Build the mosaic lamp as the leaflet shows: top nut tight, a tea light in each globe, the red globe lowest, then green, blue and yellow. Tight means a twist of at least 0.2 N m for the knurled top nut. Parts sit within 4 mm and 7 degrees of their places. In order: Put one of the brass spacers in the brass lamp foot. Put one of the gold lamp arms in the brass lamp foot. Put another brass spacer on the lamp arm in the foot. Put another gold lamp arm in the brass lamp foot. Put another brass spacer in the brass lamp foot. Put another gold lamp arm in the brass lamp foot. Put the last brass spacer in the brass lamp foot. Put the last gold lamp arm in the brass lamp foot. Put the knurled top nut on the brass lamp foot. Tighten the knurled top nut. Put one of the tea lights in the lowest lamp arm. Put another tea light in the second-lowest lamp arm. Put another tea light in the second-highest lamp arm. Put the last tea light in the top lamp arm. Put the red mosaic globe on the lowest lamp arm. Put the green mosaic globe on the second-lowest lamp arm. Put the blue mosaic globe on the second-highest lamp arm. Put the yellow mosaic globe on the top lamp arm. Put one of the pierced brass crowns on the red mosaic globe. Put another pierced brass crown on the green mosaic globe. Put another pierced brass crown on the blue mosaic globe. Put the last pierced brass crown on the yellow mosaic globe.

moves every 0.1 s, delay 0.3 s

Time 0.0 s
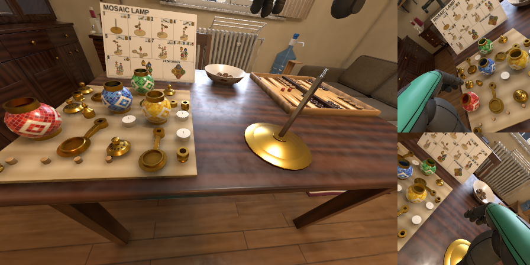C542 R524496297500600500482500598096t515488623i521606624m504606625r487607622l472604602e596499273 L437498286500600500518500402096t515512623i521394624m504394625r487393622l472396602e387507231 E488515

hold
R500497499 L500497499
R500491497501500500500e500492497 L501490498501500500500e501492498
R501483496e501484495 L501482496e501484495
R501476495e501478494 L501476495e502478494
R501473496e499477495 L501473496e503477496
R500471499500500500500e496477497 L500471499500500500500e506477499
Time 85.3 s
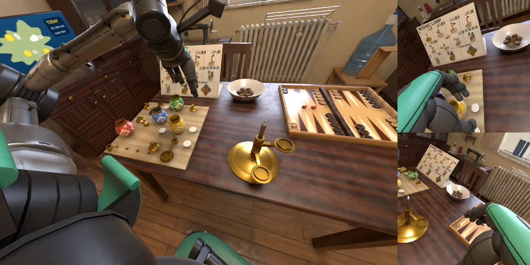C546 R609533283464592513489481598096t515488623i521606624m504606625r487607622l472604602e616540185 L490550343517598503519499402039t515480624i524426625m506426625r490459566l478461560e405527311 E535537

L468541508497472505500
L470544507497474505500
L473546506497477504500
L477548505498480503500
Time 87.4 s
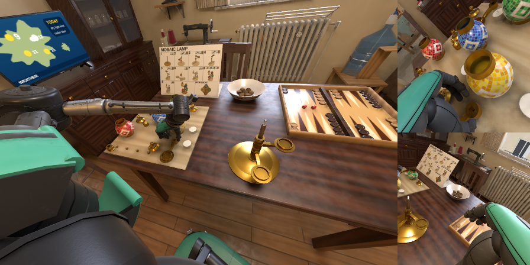C546 R609533283464592513489481598096t515488623i521606624m504606625r487607622l472604602e616540185 L460609349500600500587500451039t515480624i524426625m506426625r490459566l478461560e405536312 E535537

hold
hold
Lt500495500i500504500m500505500
hold
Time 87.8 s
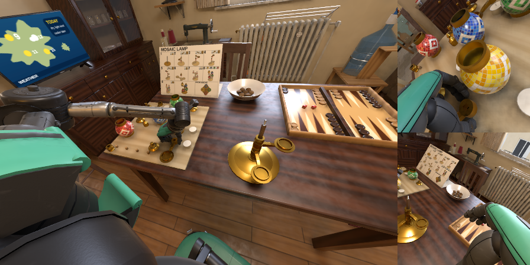C546 R609533283464592513489481598096t515488623i521606624m504606625r487607622l472604602e616540185 L460613349500600500587500451039t515480624i524426625m506426625r490459566l478461560e406537312 E535537

Lt500495500i500504500m500505500
Lt500496500i500504500m500505500
Lt500496500i500504500m500505500
Lt500496500i500504500m500505500
Lt500499500i500504500m500505500
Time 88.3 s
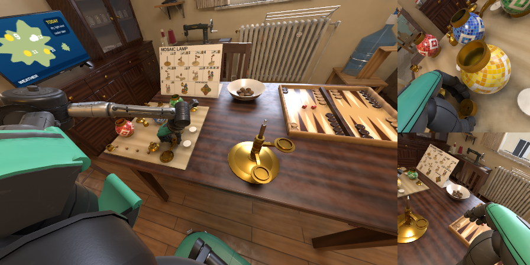C546 R609533283464592513489481598096t515488623i521606624m504606625r487607622l472604602e616540185 L460613349500600500587500451030t515475624i524430625m506431625r490459566l478461560e406537312 E535537

Li500501500m500501500
Lt501487496i499505498m500505497r500500498l501500499
Lt503474491i499510497m499510495r500500497l501500497
Lt504467487i498515495m499514493r500500497
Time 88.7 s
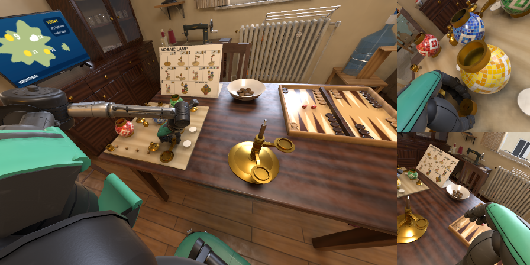C546 R609533283464592513489481598096t515488623i521606624m504606625r487607622l472604602e616540185 L460613349500600500587500451023t515473625i524434626m506436626r490459566l478461560e406537312 E535537

Lt504470488r500500497l501500497
Li497517495m499514494r500500497
Lr500500497l501499498
Lr500500497l500499498
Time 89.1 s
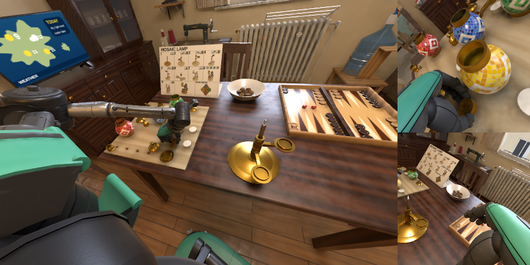C546 R609533283464592513489481598096t515488623i521606624m504606625r487607622l472604602e616540185 L460613349500600500587500451019t515470624i524434625m506437625r490460564l479461557e406537312 E535537

hold
Lt503471488i498517494r500499497l500500498
L500499500
L500498500r500499498l500499498
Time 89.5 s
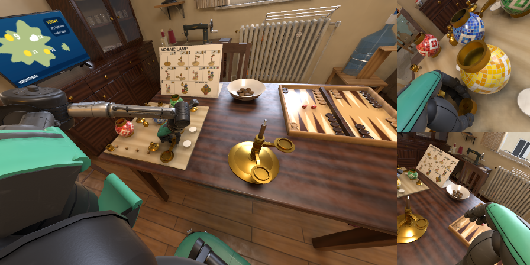C546 R609533283464592513489481598096t515488623i521606624m504606625r487607622l472604602e616540185 L460613349500600500587500451019t515470624i523434625m505438625r490460560l479460554e406537312 E535537

L500495500
L500492500
L500486500r500499499l500499499
L500480500
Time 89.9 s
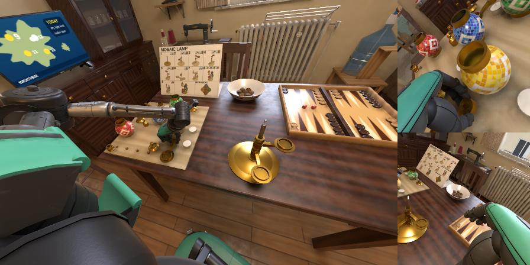C546 R609533283464592513489481598096t515488623i521606624m504606625r487607622l472604602e616540185 L460613349500600500587500451019t515470624i523434625m505438625r490459557l478459552e406537312 E535537

L500478500
L500480500
L500486500
hold
